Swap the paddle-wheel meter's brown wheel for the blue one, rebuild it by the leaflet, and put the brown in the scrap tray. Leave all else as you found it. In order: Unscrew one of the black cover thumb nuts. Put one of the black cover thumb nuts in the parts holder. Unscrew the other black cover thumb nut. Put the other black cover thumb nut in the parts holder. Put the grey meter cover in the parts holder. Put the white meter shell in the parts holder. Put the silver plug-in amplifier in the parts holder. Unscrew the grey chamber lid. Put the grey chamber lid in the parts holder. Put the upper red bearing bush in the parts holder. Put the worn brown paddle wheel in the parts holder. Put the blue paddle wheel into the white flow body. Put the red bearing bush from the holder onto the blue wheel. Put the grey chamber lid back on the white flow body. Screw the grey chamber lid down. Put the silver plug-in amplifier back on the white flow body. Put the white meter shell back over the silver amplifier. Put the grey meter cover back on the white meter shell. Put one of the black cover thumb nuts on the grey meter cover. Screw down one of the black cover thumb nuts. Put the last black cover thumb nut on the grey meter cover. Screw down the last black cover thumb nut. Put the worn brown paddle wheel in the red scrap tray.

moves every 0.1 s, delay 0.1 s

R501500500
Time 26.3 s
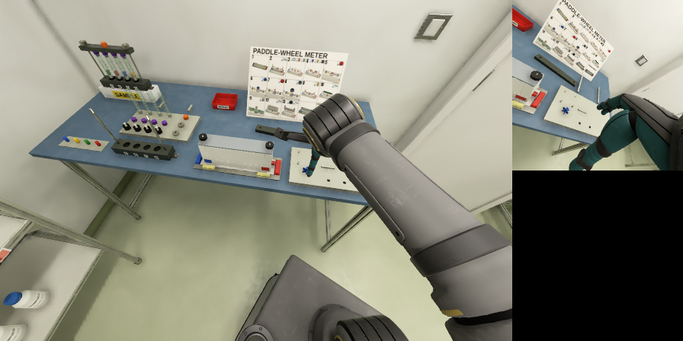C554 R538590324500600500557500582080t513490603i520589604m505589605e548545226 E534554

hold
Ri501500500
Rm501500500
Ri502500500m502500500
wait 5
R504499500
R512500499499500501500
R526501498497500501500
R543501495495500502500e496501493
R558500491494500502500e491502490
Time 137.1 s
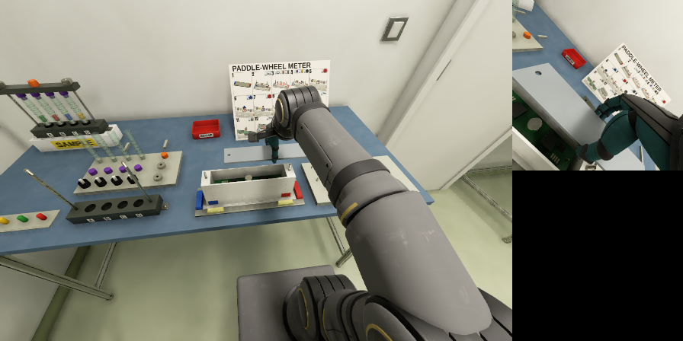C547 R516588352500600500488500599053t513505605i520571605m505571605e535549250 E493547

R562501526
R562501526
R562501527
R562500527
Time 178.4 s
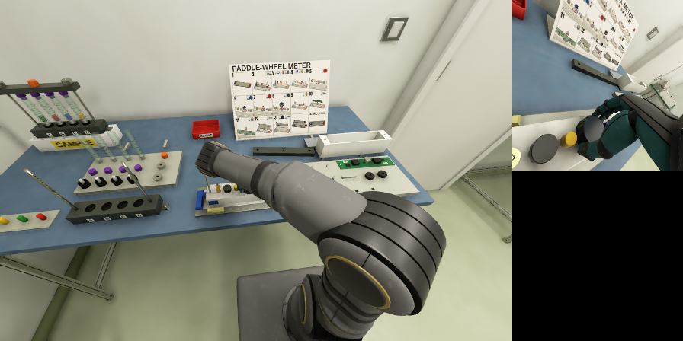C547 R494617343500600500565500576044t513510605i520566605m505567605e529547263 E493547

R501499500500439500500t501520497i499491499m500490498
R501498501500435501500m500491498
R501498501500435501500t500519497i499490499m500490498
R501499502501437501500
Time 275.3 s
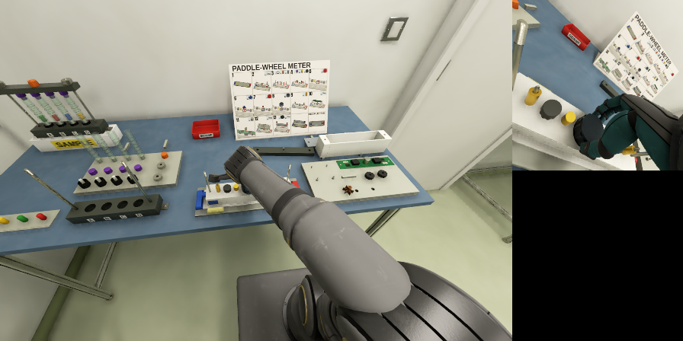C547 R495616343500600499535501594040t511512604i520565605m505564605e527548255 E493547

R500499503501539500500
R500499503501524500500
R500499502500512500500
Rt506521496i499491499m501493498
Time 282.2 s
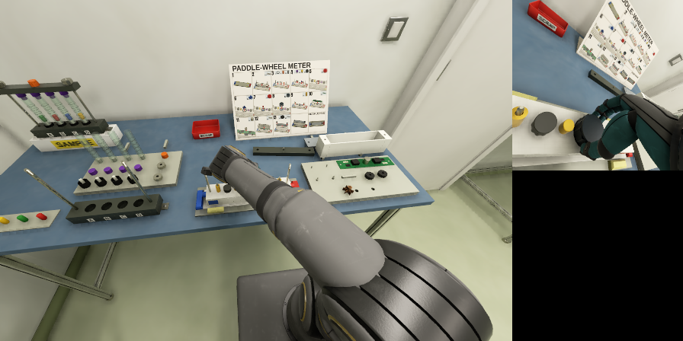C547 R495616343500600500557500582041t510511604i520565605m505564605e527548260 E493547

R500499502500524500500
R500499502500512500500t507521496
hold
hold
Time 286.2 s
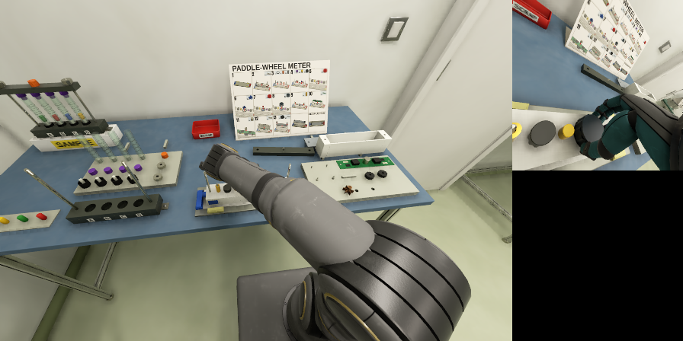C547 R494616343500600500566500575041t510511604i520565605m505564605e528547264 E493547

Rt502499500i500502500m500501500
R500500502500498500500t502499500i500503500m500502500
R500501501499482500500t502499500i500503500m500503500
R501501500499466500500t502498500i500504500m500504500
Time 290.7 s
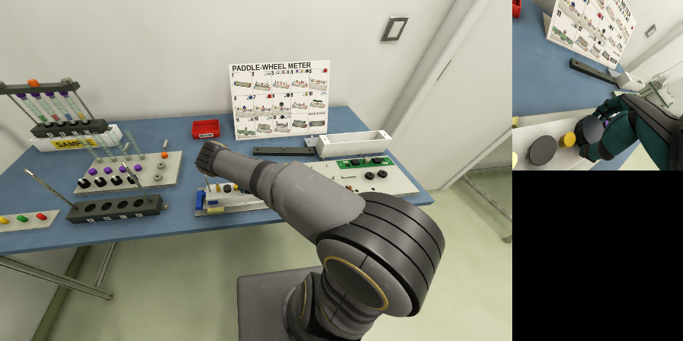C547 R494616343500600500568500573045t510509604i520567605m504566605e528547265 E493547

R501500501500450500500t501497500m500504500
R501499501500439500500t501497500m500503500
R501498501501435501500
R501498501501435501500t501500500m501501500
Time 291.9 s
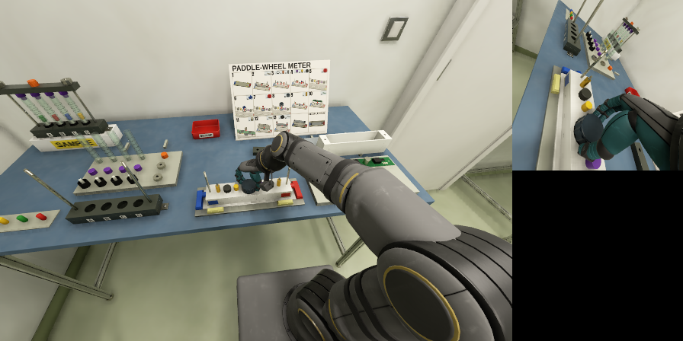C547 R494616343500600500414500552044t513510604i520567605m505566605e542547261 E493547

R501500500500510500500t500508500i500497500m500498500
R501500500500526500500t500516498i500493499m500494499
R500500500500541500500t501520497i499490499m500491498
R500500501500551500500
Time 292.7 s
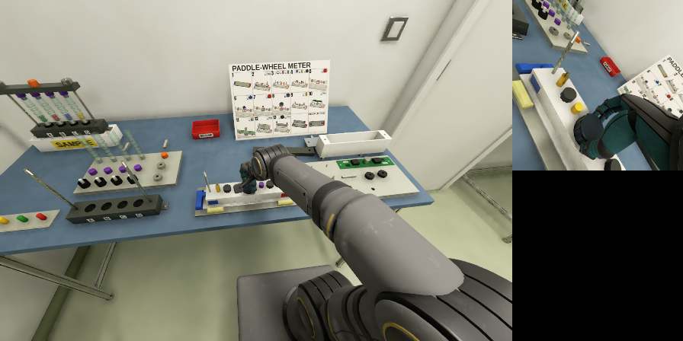C547 R495616343500600499478501597040t511512604i521566605m506565605e534549250 E493547

R499500501500566499500
R500500502501563499500
R500499502501556500500t504517498i499492499m500493499
R500499502501541500500t502507500i500497500m500497500
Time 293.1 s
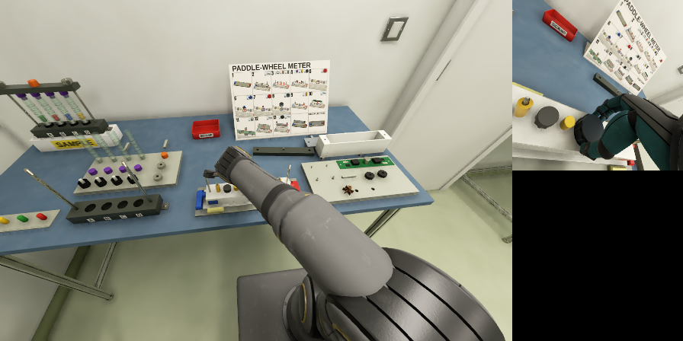C547 R495616343500600499550501587040t510512604i520565605m505564605e527548260 E493547

R500499503501525500500t501500500i500501500m500501500
Rt501500500i500502500m500502500
R500500502500499500500t501499500i500503500m500502500
R500500501499484500500t502499500i500503500m500503500
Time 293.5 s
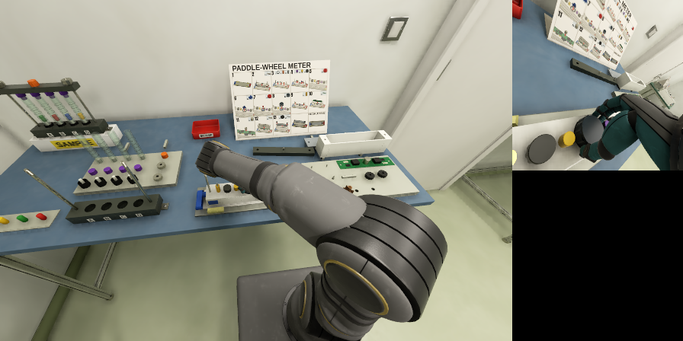C547 R494616343500600501572500569045t509508604i520567605m505566605e529547267 E493547

R501501500499468500500t502498500i500504500m500503500
R501500500499451500500
R501499500500440500500m500502500
R501498501501435500500t501500500
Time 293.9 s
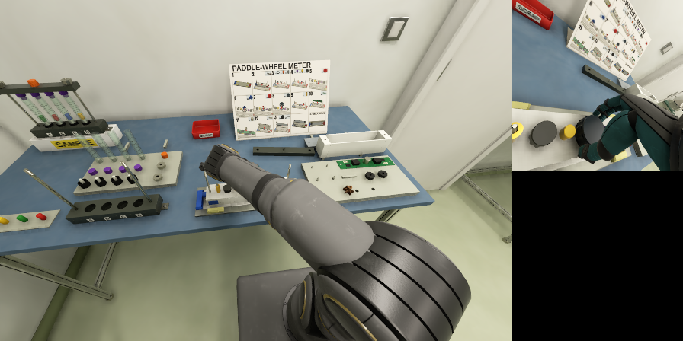C547 R494617343500600499541501591050t511507604i520570605m505569605e528548253 E493547

R501498501501435501500t501501500
R501499501501437501500m500501500
R501500502500438501500t501501500
R501501502500441500500
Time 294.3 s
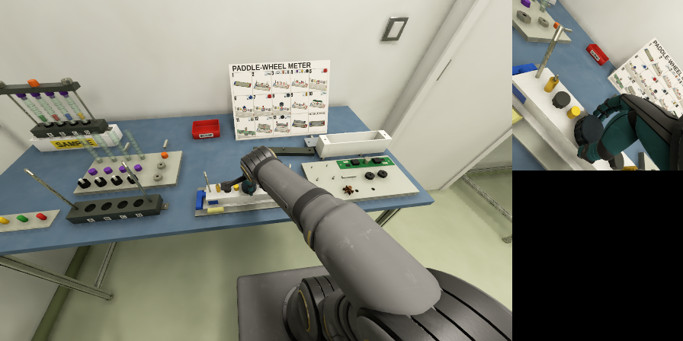C547 R494616343500600500459500591050t512507604i520571605m505570605e538548251 E493547

R501501502500444500500
R500500501500454500500t501505500i500495500m500495500
R500499501500467501500
R500499501500482501500t501505500
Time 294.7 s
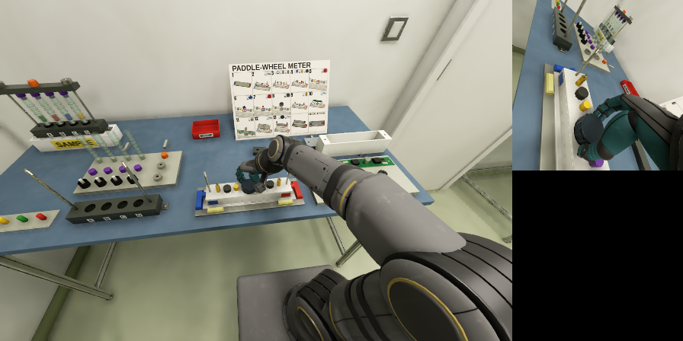C547 R494616343500600500418500558046t512510604i520569605m505568605e542547260 E493547

R501500501500495500500t500501500i500499500m500500501
R500500500500508500500t500507500i500497500m500498500
R501500500500525500500t500515498i500493499m500494498
R501500500500540500500t501520497i499490499m500491498
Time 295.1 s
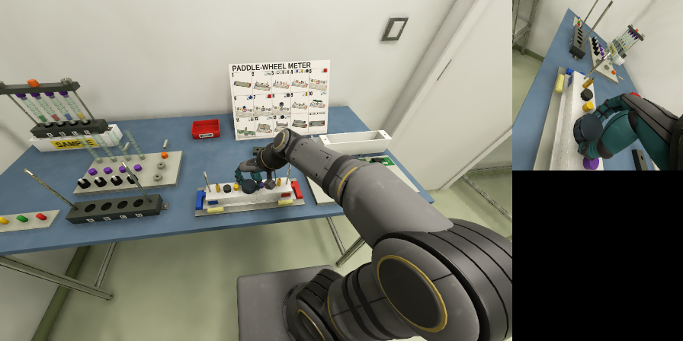C547 R494616343500600500416500554042t513511605i520567606m505566605e542548259 E493547

R501500500500551500500
R500500501500556500500t503520496i499489498m500490498
R499500501500559500500
R499500501500561499500
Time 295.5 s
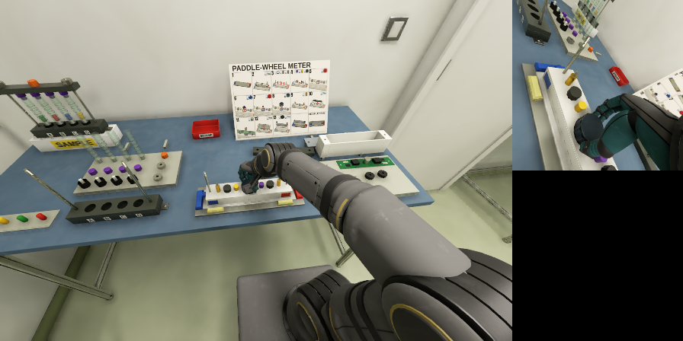C547 R495616343500600499467501595039t511513605i521565605m506564605e537548251 E493547

R499500501500563499500
R500500501501566499500
R500500502501563499500
R500500502501557500500
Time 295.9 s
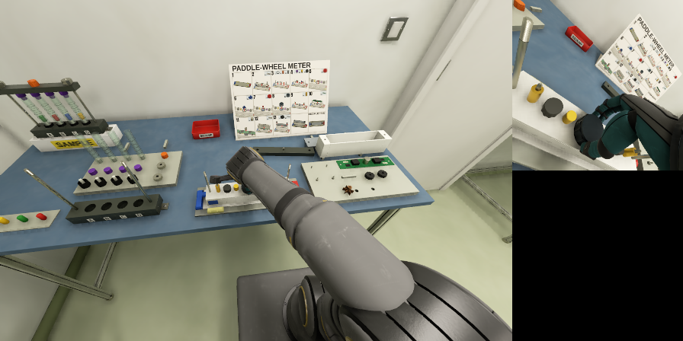C547 R495616343500600499532501595039t510512604i521565605m506564605e528548255 E493547

R500499502501542500500t506521496m499492498
R500499502501527500500
R500499503500514500500
R500500503500506500500
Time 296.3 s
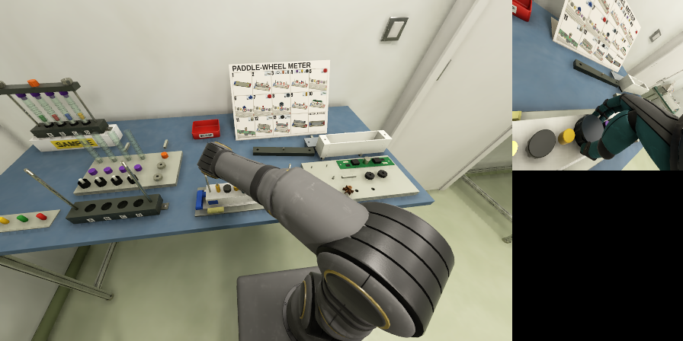C547 R495616343500600500572500570040t510512604i520564605m505564605e529547267 E493547

hold
Rt508522496i498491499
hold
R500500501
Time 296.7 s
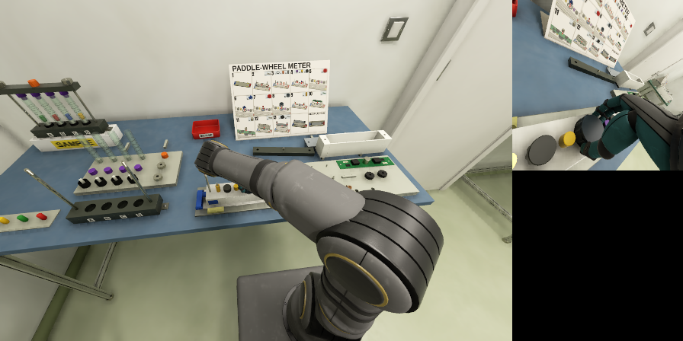C547 R494616343500600500574500567040t511512604i519565605m505564605e529547269 E493547

hold
hold
hold
Rt506521496
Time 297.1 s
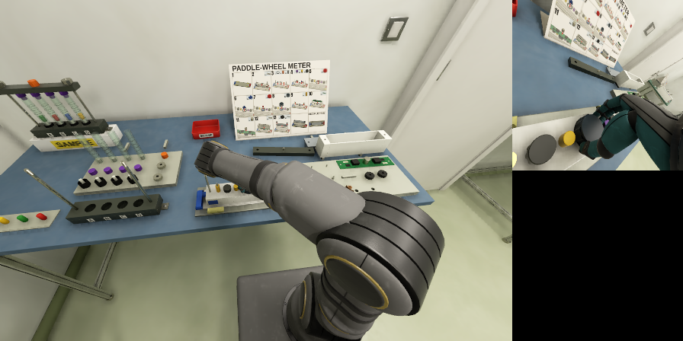C547 R494616343500600501574500567040t512512605i519565605m505564605e529547268 E493547

R500500503t503510499i500495499m500496499
R500500503499499500500t500499500i500501500m500501500
R500500503499497500500
R500500503500493500500t501499500i500502500m500502500
R500500502500481500500t501499500i500503500m500502500
R501500501500466500500t501498500i500504500m500504500
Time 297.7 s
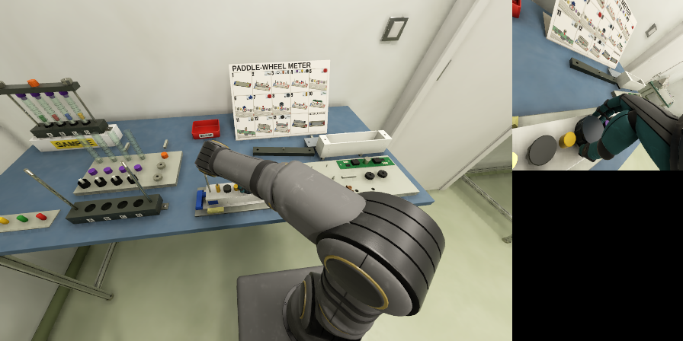C547 R494616343500600500568500573045t511509605i519567605m504566605e528547265 E493547

R501500500499450500500t501497500
R501499500500439500500
R501498501500435500500
R501498501501435501500t500501500m501502500
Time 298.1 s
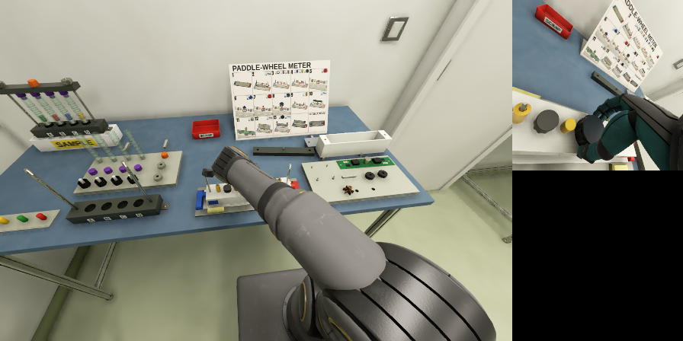C547 R494616343500600499511501599051t512506605i519570605m504569605e530549250 E493547

R501499501501437501500t501501500
R501500501500439501500t501502500i501501500
R501501502500441500500
R501501502500445500500
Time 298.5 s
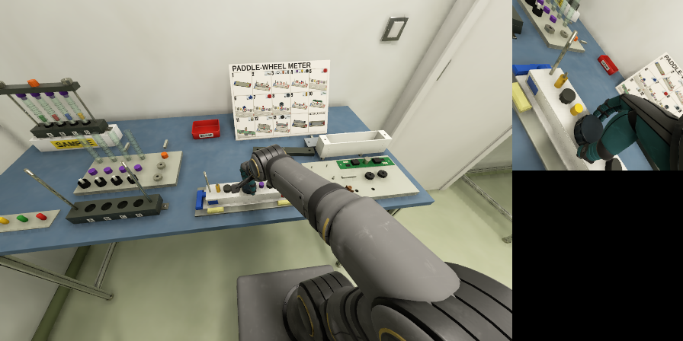C547 R494616343501600500442501582051t513507605i520570605m505571605e541548254 E493547

R500500501500455501500t500505500i500495500m500495500
R500499501500469501500
R500499501500484501500t500505500i500495500m500495500
R500500501500496500500t500501500i500499500m501500500
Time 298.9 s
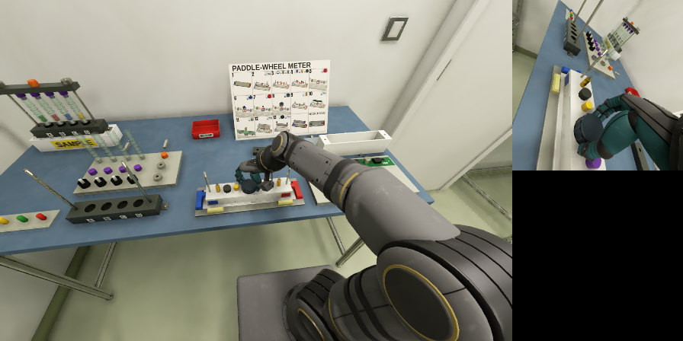C547 R494616343500600500414500552044t513510605i520568605m505567605e542547261 E493547

R501500500500510500500t500508499i500497499m500498499
R501500500500526500500t500515498i499493499m500494499
R501500500500541500500t501520497i499491499m499491498
R500500501500552500500
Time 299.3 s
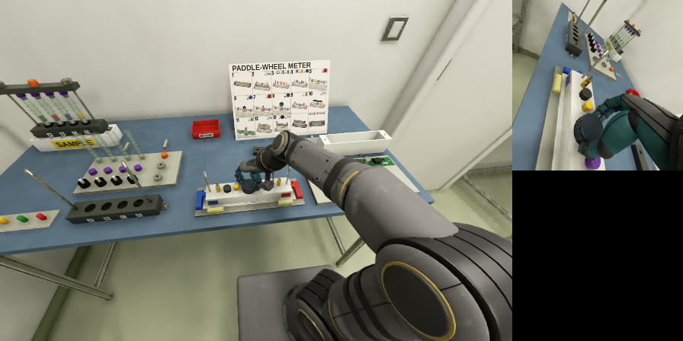C547 R495616343500600500423500564042t512512604i520567605m505566605e542548257 E493547

R500500501500557500500t502520497i499489499m500490498
R500500501500559500500
R500500501500561500500t502520496
R500500501500564500500
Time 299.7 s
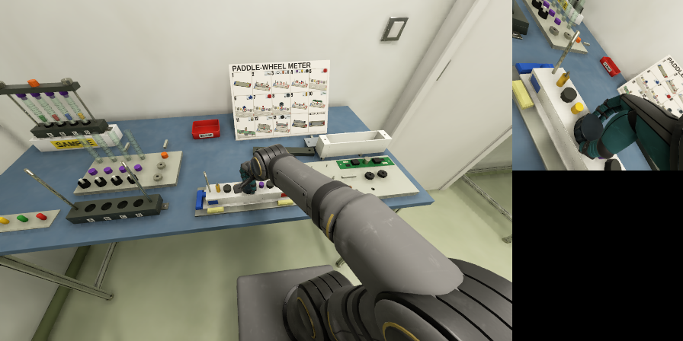C547 R495616343500600499486501599041t512512605i520566605m506565605e534549250 E493547

R500500501500566500500
R500500502501563500500
R500500502501556500500
R500500502501541500500
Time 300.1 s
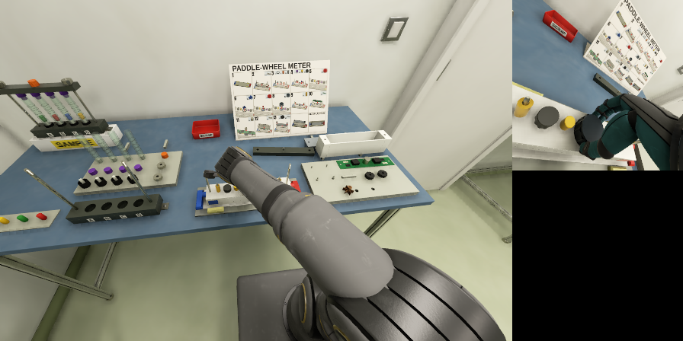C547 R495616343500600500549500587041t510511604i520565605m506565605e527548260 E493547

R501499502500526500500t506521496i499492499
R501499502500513500500
hold
Rt509521496
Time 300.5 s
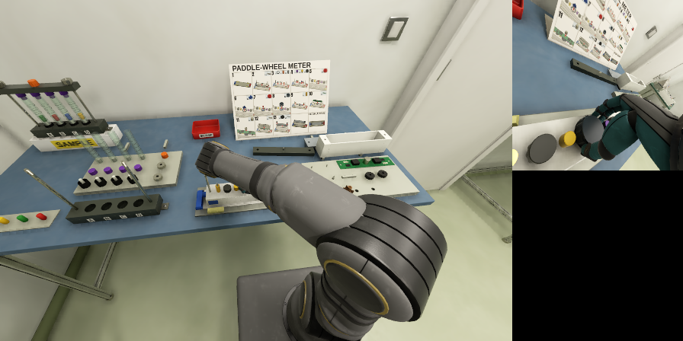C547 R494616343500600501573499568041t508511604i521564605m506565605e529547268 E493547

hold
Rt510522496i498492499
R501500501500500500500
hold
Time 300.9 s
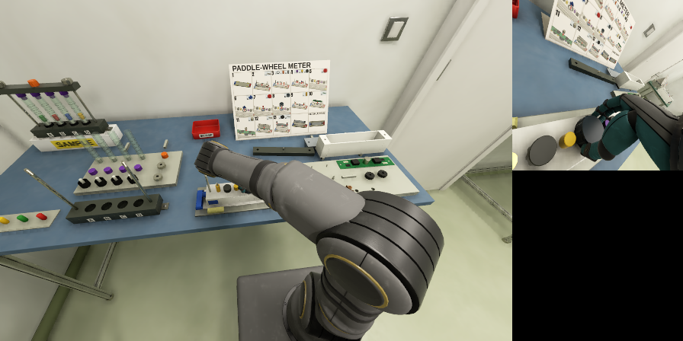C547 R494616343500600501573499568041t509511604i520564605m506565605e529547268 E493547

Rt510522496m499492498
hold
Rt509520497i499493499
Rt504509499i499497499m500497499
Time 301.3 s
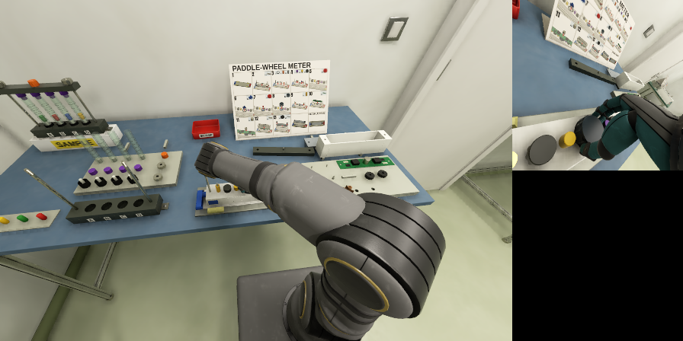C547 R494616343500600502573499568041t510511604i520565605m505565605e529547268 E493547

Rt499500500i500501500m501500500
Rt500499500m501501500
Rt500499500i500502500m501502500
Rt501499500i500503500m500503500
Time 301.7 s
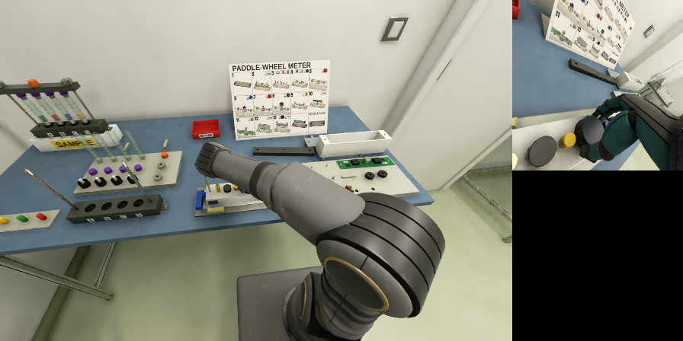C547 R494616343500600502573499568045t509508604i520566605m506566605e529547268 E493547

Rt501497500i500504500m500504500
Rt501497500
Ri500502500
Rt501500500i500502500m500501500
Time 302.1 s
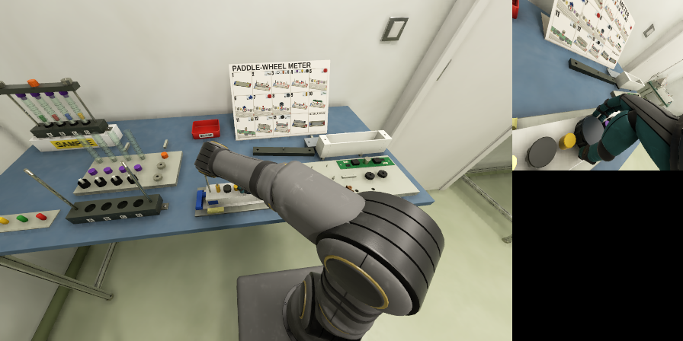C547 R495616343500600501574499568051t510506604i520570605m506570605e529547268 E493547

Rt502502500i500501500m500501500
hold
Rt502502500
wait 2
R500500501499494500500
R500500501499485500500t501502500i500499500m500499500
R501500501499475500500t501506500i500495500m500495500
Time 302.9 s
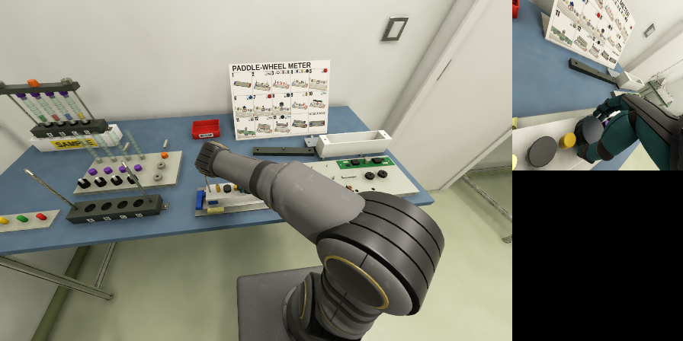C547 R494616343500600501571500570050t512508604i520570605m506570605e528547266 E493547

R501499500500469500500
R501499500500474500500t500501500i500495500m500495500
Rt499502500i500499500m499500500
R502499501500501500500t498508500i500498500m500498500
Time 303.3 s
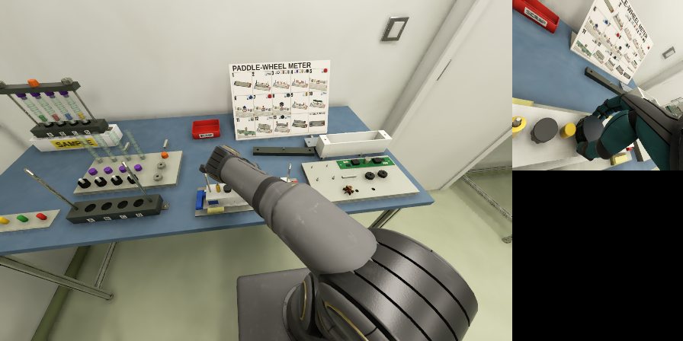C547 R494616343500600500546500589044t515509604i520566605m506566605e527548256 E493547

R501500502500514501500t500516498i500495499m500495498
R501500502500525500500t500521497i499492499m500492498
R501500502500531500500t502520497
R501499502500527500500t504521496i499491498m499491498
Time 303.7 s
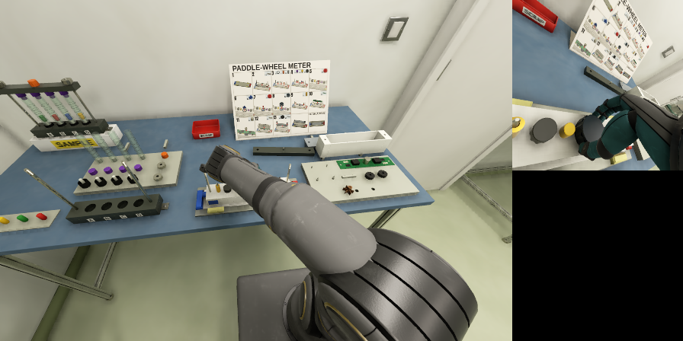C547 R494616343500600500559500580041t510511604i520565605m506565605e528547263 E493547

Rt507521496
Rt509521496
R502499501t510521496i498492499
hold
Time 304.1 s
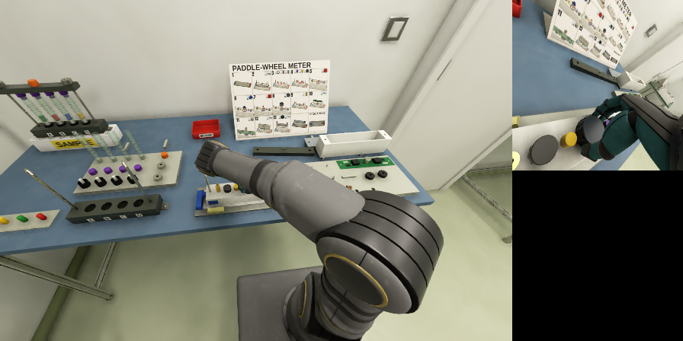C547 R494616343500600500573500568040t508511604i521564605m505565605e529547268 E493547

Rt511521496
Rt507514498i499494499m500494499
Rt501503500i500499500m500499500
Rt499500500i500501500m500501500
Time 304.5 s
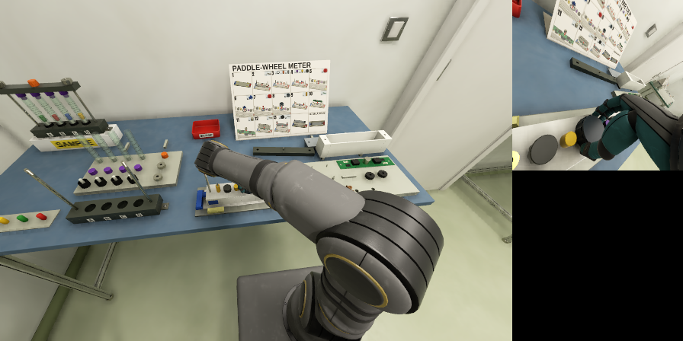C547 R494616343500600500573500568041t510510604i520564605m505565605e529547268 E493547

Rt499499500i500502500m500502500
Rt500499500i500503500m500502500
R501500501500501500500t500498500i500503500m500503500
Rt501498500i500503500m500503500
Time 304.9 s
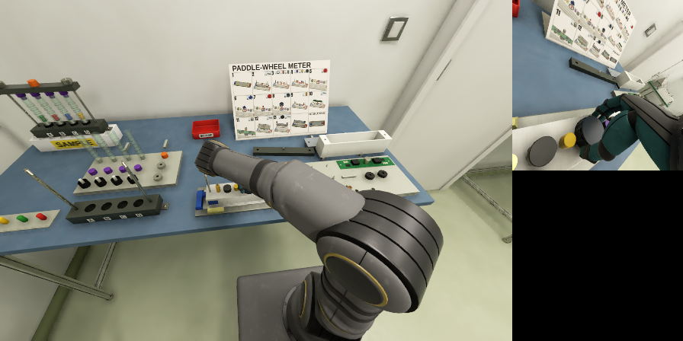C547 R494616343500600500573500568046t508508604i521566605m505567605e529547268 E493547

Rt501498500
hold
Ri500501500
Rt502501500i500502500m500501500
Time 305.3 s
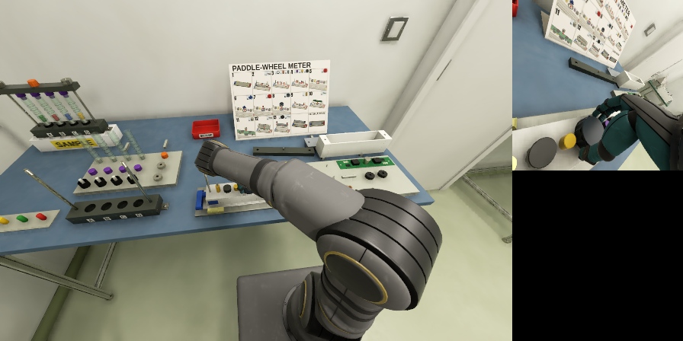C547 R494616343500600500574500567051t511507604i521570605m505570605e529547269 E493547

Rt503501500
Rt503502500
hold
R501498500
R501494500
R501488500
R500479501
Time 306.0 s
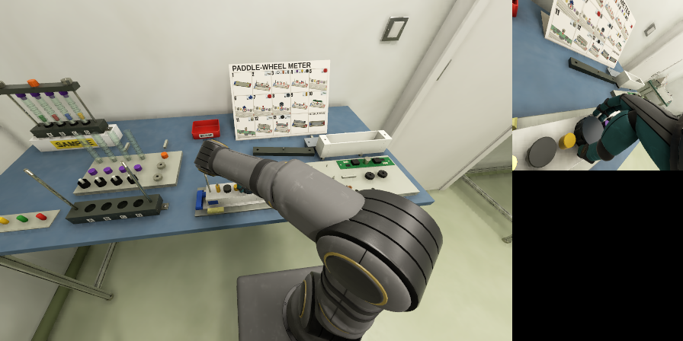C547 R495615343500600500574500567050t512508604i521570605m505570605e529547268 E493547

R500470501
R501460501
R504452501500499500500t501505500i499496500m500496500
R514449503500497500500t501506500i499494500m500495500
